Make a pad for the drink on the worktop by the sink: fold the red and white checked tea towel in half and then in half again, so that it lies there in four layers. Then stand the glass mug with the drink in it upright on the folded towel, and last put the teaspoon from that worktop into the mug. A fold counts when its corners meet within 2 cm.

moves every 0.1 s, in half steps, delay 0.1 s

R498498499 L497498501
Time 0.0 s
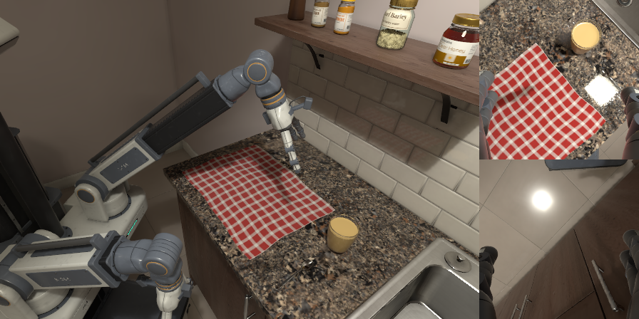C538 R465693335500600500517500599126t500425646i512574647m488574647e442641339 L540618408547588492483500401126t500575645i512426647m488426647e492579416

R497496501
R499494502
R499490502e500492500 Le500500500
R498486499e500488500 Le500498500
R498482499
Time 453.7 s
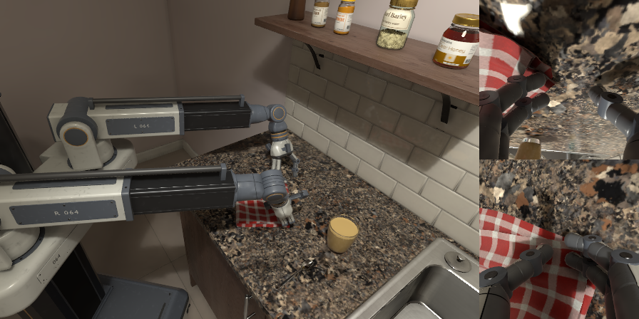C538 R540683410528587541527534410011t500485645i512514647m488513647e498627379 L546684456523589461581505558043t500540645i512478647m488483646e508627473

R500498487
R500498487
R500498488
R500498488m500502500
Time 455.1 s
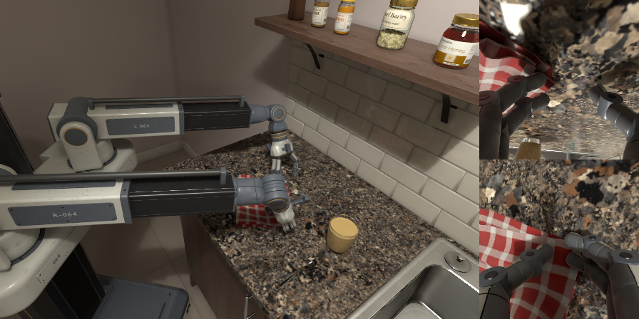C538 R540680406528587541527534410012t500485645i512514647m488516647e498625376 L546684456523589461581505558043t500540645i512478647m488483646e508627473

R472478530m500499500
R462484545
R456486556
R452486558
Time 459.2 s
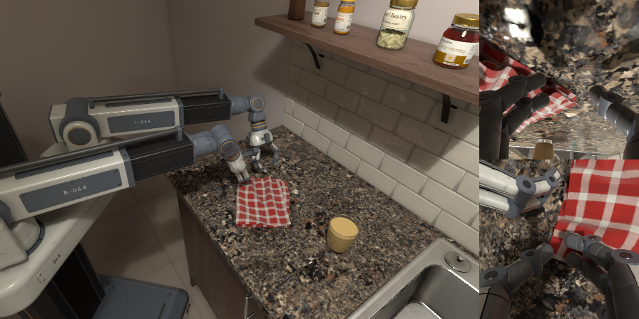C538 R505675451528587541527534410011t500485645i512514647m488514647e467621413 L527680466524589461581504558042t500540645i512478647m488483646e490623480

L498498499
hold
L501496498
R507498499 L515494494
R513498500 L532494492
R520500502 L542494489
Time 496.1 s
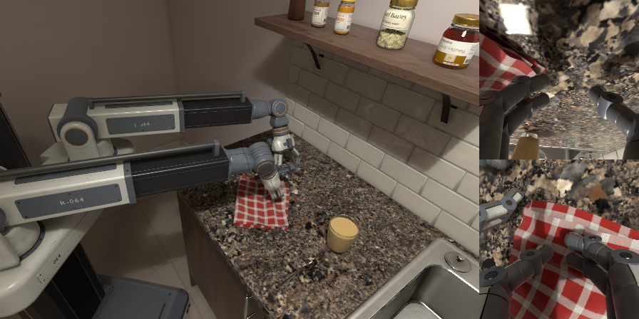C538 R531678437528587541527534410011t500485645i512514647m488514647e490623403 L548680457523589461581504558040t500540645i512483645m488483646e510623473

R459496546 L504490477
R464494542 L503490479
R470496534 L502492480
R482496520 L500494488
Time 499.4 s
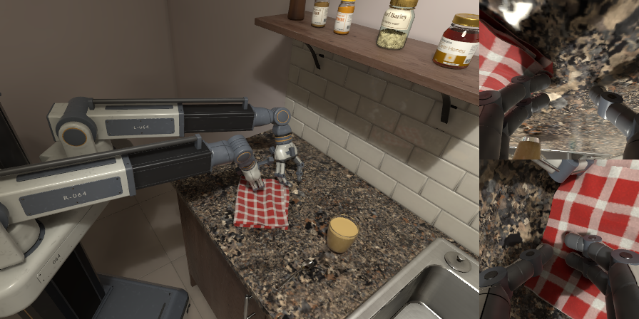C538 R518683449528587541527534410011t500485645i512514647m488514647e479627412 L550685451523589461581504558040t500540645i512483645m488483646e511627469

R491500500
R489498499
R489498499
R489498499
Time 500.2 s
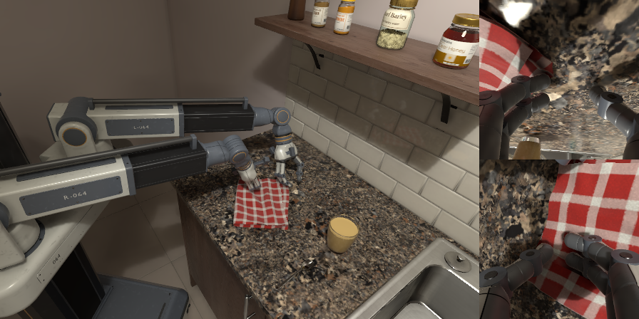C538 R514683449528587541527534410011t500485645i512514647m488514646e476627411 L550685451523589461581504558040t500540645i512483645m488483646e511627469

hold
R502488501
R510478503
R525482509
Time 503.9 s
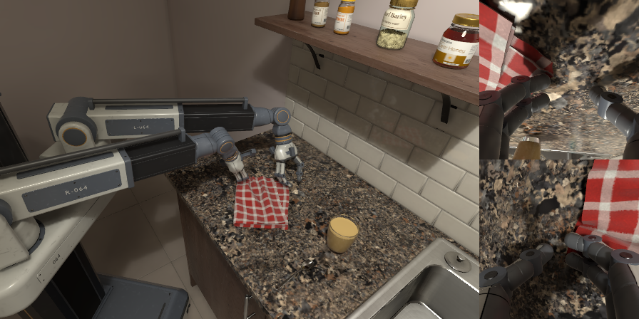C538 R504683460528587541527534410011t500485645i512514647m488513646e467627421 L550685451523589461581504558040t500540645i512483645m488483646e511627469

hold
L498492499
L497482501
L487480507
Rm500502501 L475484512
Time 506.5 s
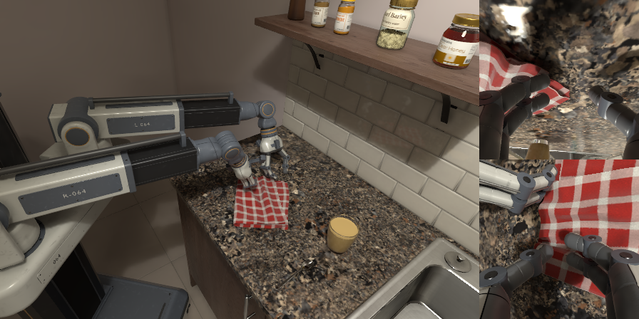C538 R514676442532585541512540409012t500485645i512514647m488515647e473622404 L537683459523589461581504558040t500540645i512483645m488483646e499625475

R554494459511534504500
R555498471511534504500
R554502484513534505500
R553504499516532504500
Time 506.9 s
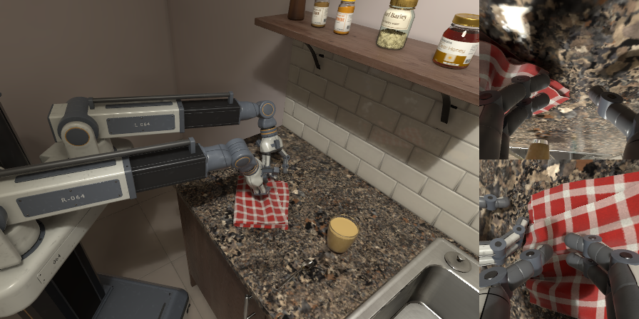C538 R527675435540583540487548413012t500485645i512514647m488515647e481623400 L537683459523589461581504558040t500540645i512483645m488483646e499625475

R555506507516532504500
R555508512516532504500
R554508514514530503500
R547508514512526502500
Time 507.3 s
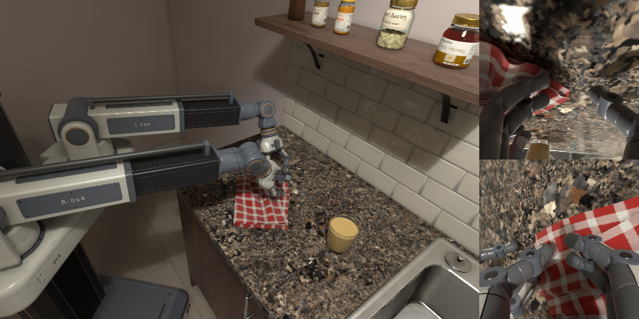C538 R539677437546580539466556425012t500485645i512514647m488515647e490626403 L537683459523589461581504558040t500540645i512483645m488483646e499625475

R536510517511520501500
R522514519506512501500
R510516519
R502514513
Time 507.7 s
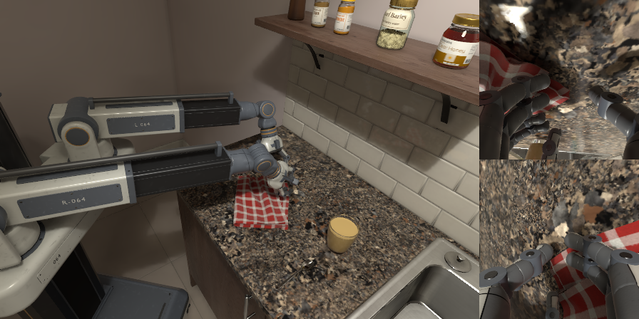C538 R547681441549578538456560433012t500485645i512514647m488515647e494630408 L537683459523589461581504558040t500540645i512483645m488483646e499625475

R498512504
R496506498
hold
hold
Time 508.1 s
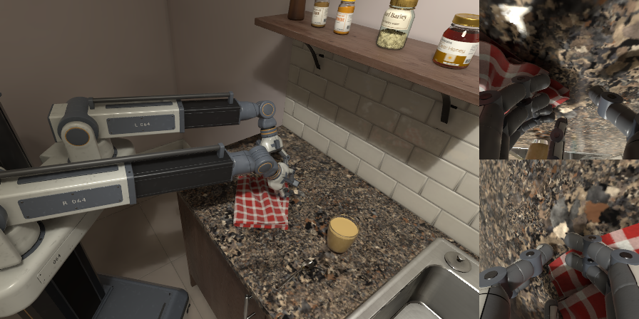C538 R547683442550578538456560433011t500485645i512514647m488513646e494632408 L537683459523589461581504558040t500540645i512483645m488483646e499625475

R497498501
hold
hold
R498498499 L495498493
Rm500502501 L492500486
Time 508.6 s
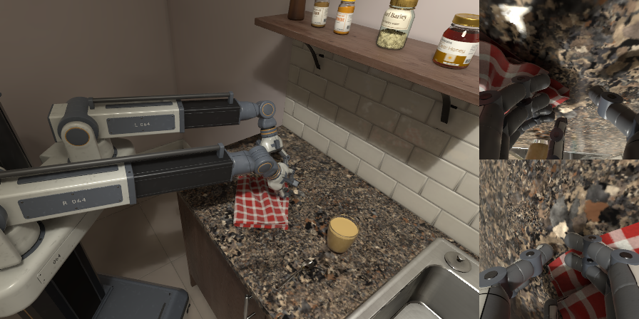C538 R547683442549578538456560433011t500485645i512514647m488513646e494632408 L537683459523589461581504558040t500540645i512483645m488483646e499625474

R498500499 L493502487
Rm500503501 L495504493
L497506496
Rm500504501 L496506498
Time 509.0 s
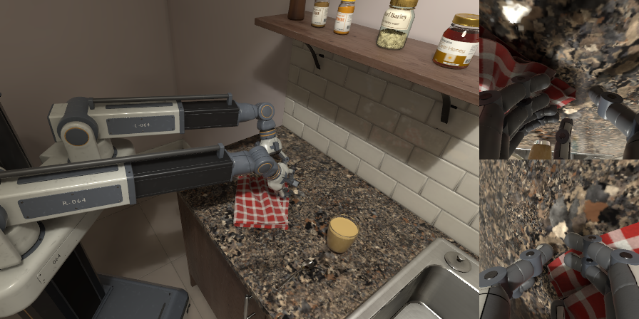C538 R547683442549578538456560433011t500485645i512514647m488512646e494632408 L536684457523589461581504558040t500540645i512483645m488483646e498626473

hold
L498502499
Rm500505501
hold
Rm500505502
Rm500505502 L496500503
Rm500506502 L493500508
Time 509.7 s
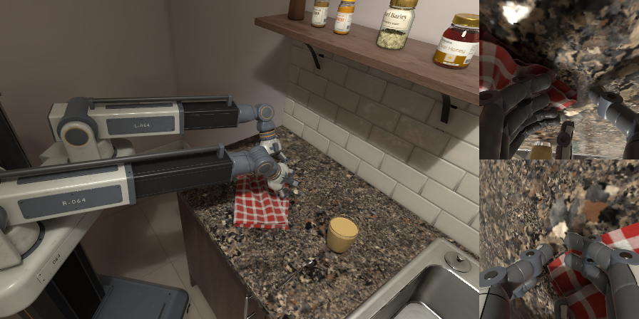C538 R547683442550578538456560433011t500485645i512514647m488513646e494632408 L536684457523589461581504558040t500540645i512484645m488483646e498627473

Rm500506502 L493502510
L493502510
L490500510
Rm500507502 L490500510
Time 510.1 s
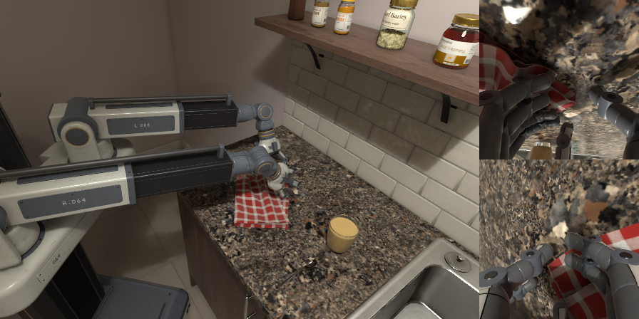C538 R547683442549578538456560433011t500485645i512514647m488513646e494632408 L535684459523589461581504558040t500540645i512484645m488483646e496627475

hold
Rm500507503
hold
hold
Rm500507502 L503500499
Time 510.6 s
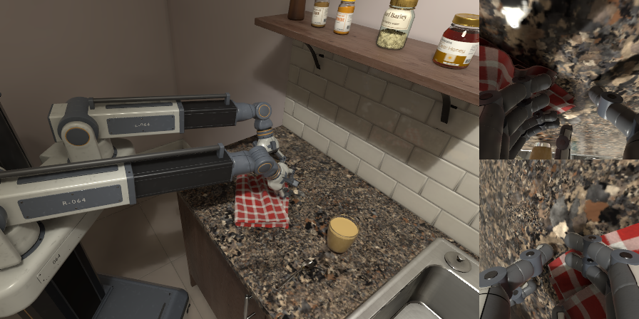C538 R547683442549578538456560433011t500485645i512514647m488513647e494632408 L534684460523589461581504558040t500540645i512484645m488483646e496627475

L507500499
L507500499
Rm500508502 L507500499
hold
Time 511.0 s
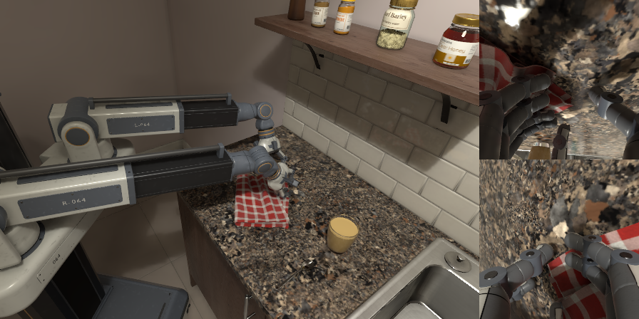C538 R547683442550578538456560433011t500485645i512514647m488513647e494632408 L535684460523589461581504558040t500540645i512483645m488483646e498627475

hold
hold
L499496497
L501490498
L501490503
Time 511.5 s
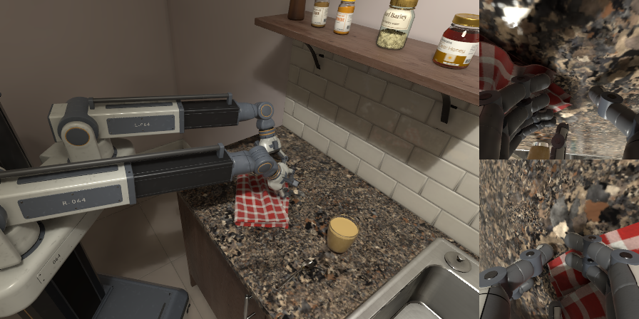C538 R547683442550578538456560433011t500485645i512514647m488513646e494632408 L536684460523589461581504558040t500540645i512483645m488483646e498626475

L501492507
Rm500508503 L500494504
hold
Rm500509503
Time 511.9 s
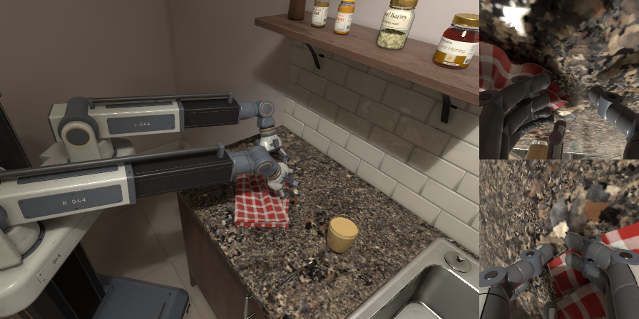C538 R547683442549578538456560433011t500485645i512514647m488514647e494632408 L536683461523589461581504558040t500540645i512483645m488483646e498626476

hold
Rm500509502
L501502498
L502508496
L504508497
L505504498
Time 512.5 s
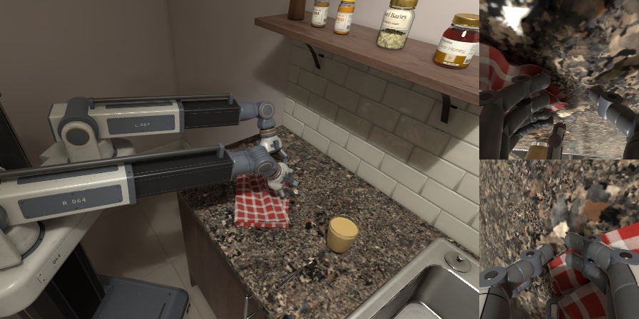C538 R547683442550578538456560433011t500485645i512514647m488514647e494632408 L537684461523589461581504558040t500540645i512483645m488483646e499627476

L508502498
L511502497
L511500497
L511500497
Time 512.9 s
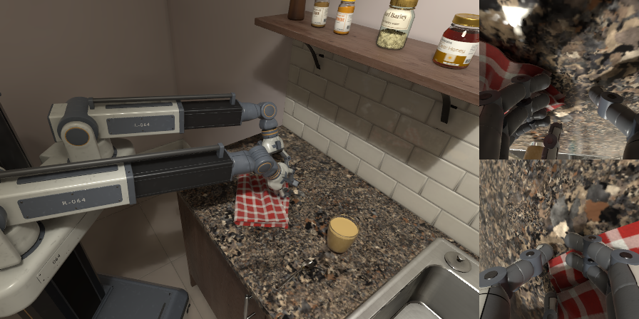C538 R547683442550578538456560433011t500485645i512514647m488514647e494632408 L539684460523589461581504558040t500540645i512483645m488483646e501627476

hold
L503500499
hold
hold
L496502500
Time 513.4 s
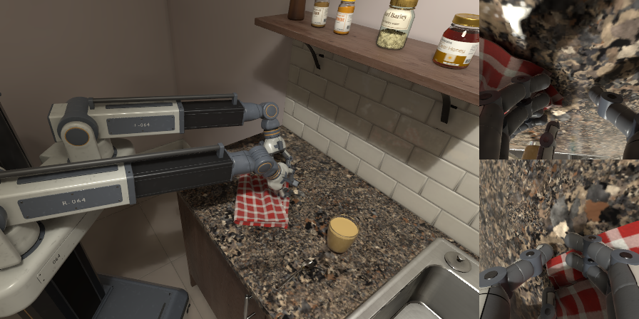C538 R547683442550578538456560433011t500485645i512514647m488514646e494632408 L540684460523589461581504558040t500540645i512483645m488483646e502627476

L490502501
L488500500
L488500500
L488500500
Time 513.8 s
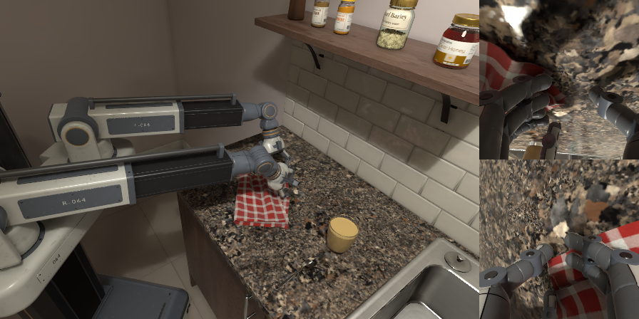C538 R547683442550578538456560433011t500485645i512514647m488514646e494632408 L539685460523589461581504558039t500540645i512484645m488483646e501627476

L488500500
L491500500
hold
hold
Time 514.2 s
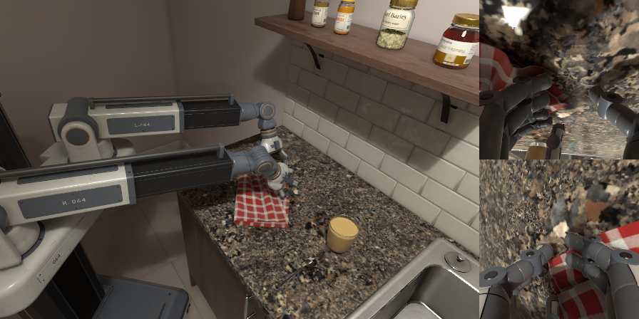C538 R547683442550578538456560433011t500485645i512514647m488514646e494632408 L537685460523589461581504558039t500540645i512485645m488483646e499627476

R499492497
R497482494
R491472484m500507502
R481470476499498497500m500501501
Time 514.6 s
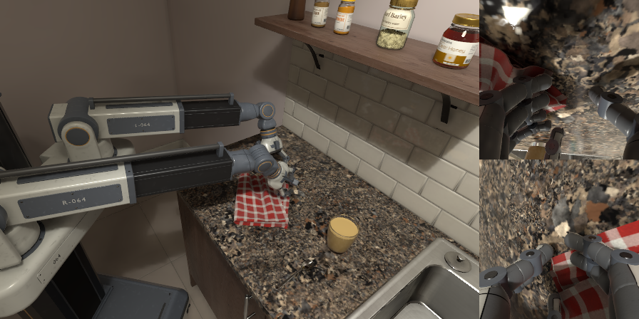C538 R546680441549578538456560433015t500485645i512514647m488521649e493629407 L537685460523589461581504558039t500540645i512485645m488483646e499627476

R465476476493486496500m500494499
R451482480487474495500m500493498
R446486482484470496500m500494498
R444488485486470497500
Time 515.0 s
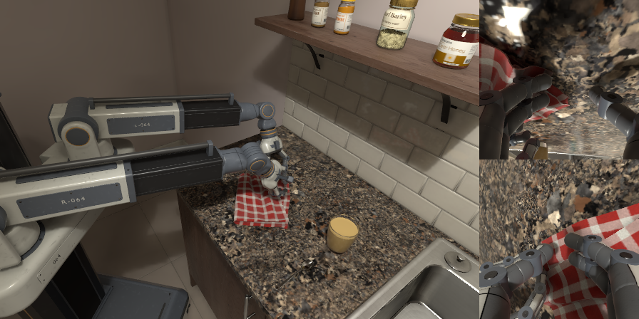C538 R537677436546580539469555423012t500485645i512514647m488516647e486625402 L537685460523589461581504558039t500540645i512485645m488483646e499627476

R445490488486470497500
R445490493484468496500
R445492504484468496500
R445494518487468495500
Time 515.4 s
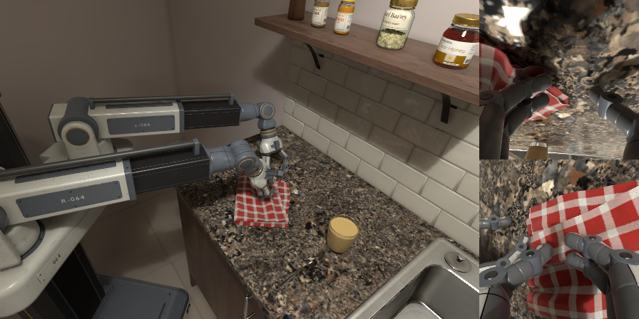C538 R525675435539583540490547412012t500485645i512514647m488515647e478622401 L537685460523589461581504558039t500540645i512485645m488483646e499627476

R444498531489468496500
R445498538489468496500
R446498541489466496500
R448498542490468497500
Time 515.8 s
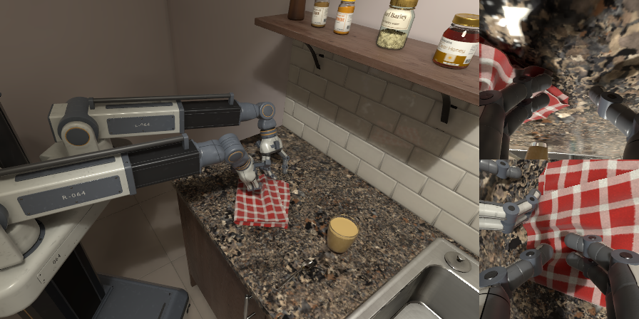C538 R513675443532585541514539409012t500485645i512514647m488515647e472621406 L537685460523589461581504558039t500540645i512485645m488483646e499627476

R455502544492474498500
R466504545494482499500
R477506547496490498500
R486506547
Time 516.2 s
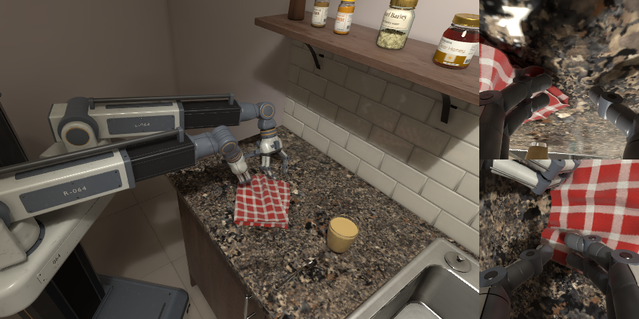C538 R506676453528587541527534410012t500485645i512514647m488515647e468621414 L537685460523589461581504558039t500540645i512485645m488483646e499627476

R490506543
R492504536
R495502522
hold
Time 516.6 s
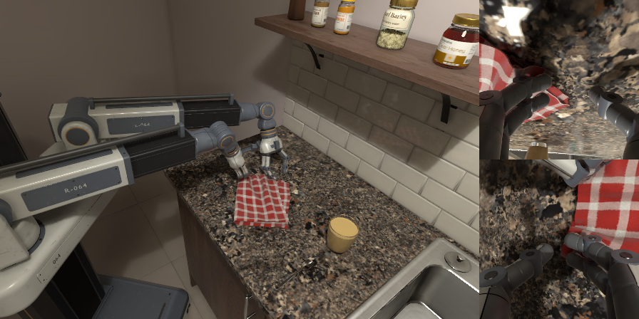C538 R504678461528587541527534410012t500485645i512514647m488515647e467623421 L537685460523589461581504558039t500540645i512485645m488483646e499627476

hold
hold
R499506502
R502514505
R501518507
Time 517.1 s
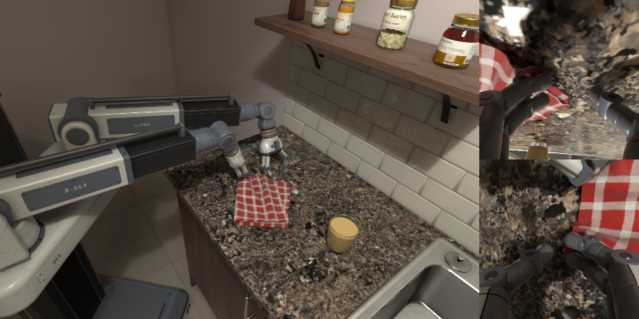C538 R505679461528587541527534410012t500485645i512514647m488515647e467624422 L537685460523589461581504558039t500540645i512485645m488483646e499627476

R502516505
R501514503
R500510500
hold
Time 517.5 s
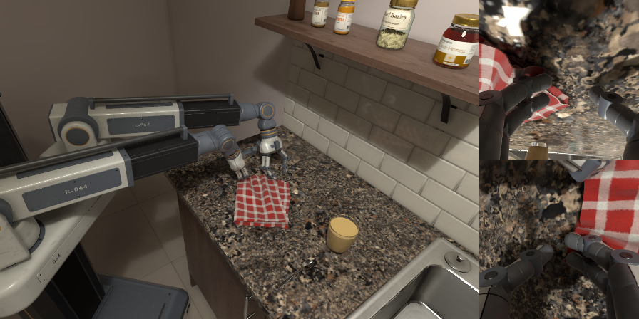C538 R505683463528587541527534410012t500485645i512514647m488514647e468627423 L537685460523589461581504558039t500540645i512485645m488483646e499627476

R498502499
hold
hold
L503500499
Rm500502501 L508500498
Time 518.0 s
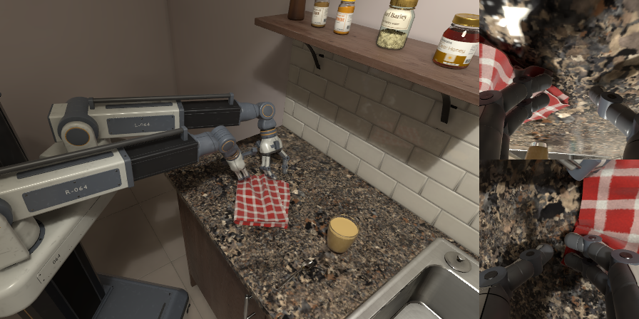C538 R505683462528587541528534410011t500485645i512514647m488513646e468627423 L537685460523589461581504558040t500540645i512484645m488483646e500627476

L511500497
Rm500503501 L511500497
L511500497
L511500497
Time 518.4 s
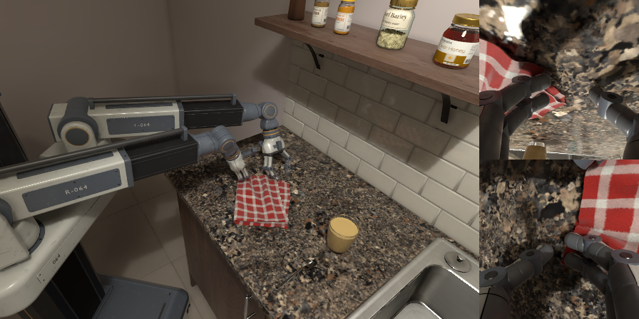C538 R505683462528587541528534410011t500485645i512514647m488513646e468627423 L540685460523589461581504558040t500540645i512484645m488483646e502627476

Rm500503502 L508500498
hold
Rm500504502
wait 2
L504500497
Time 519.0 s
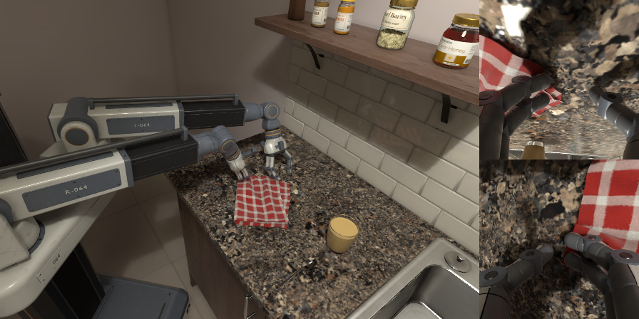C538 R505683462528587541528534410011t500485645i512514647m488513646e468627423 L541685460523589461581504558040t500540645i512483645m488483646e503627476

Rm500505502 L509500496
L512500495
L510500494
L510500494
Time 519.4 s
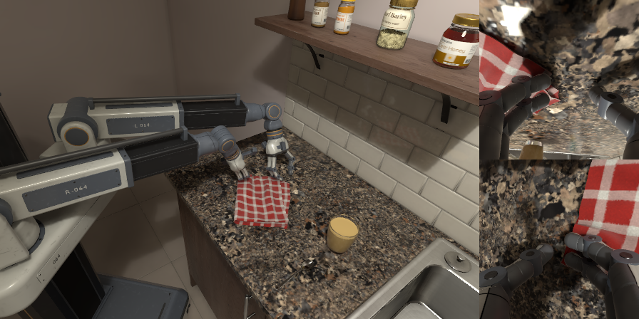C538 R505683463528587541528534410011t500485645i512514647m488513646e468627423 L543685459523589461581504558040t500540645i512483645m488483646e505627475

Rm500505502 L509500496
Rm500506502 L506500497
hold
hold
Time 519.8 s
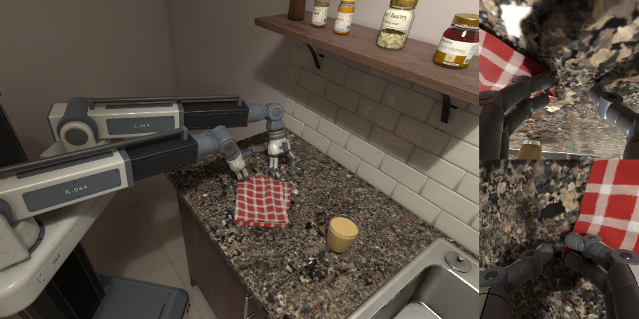C538 R505683463528587541528534410011t500485645i512514647m488513647e468627423 L544685459523589461581504558040t500540645i512483645m488483646e507627475

hold
L504500497
Rm500506502 L507500495
L510498494
L510498494
